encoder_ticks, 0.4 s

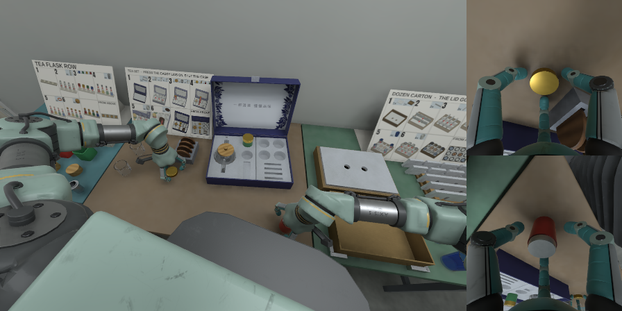R joints 66 29 -105 124 -158 93 131, 347 -74 52, 11 8 -99, -54 84 1, 73, tips 0 -45 147, 38 22 147, -38 22 147. L joints 55 68 -88 97 -128 72 86, 397 438 15, 0 0 -100, 29 96 0, 63, tips 0 40 147, 34 -20 146, -34 -20 147. Torso joints 462. Base. Head 22 52. Camera 95 30 690, 56 23 -79, 37 -93 0
2803,2374,855,3460,255,3111,3542,73,0,-45,147,38,22,147,-38,22,147,2676,2821,1046,3147,591,2873,3024,63,0,40,147,34,-20,146,-34,-20,147,462,0,0,2048,2296,2644

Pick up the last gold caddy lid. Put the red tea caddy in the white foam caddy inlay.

2803,2374,855,3460,255,3111,3542,60,0,-38,147,32,19,147,-32,19,147,2676,2821,1046,3147,591,2873,3024,51,0,33,147,29,-17,146,-28,-17,147,462,0,0,2048,2297,2644
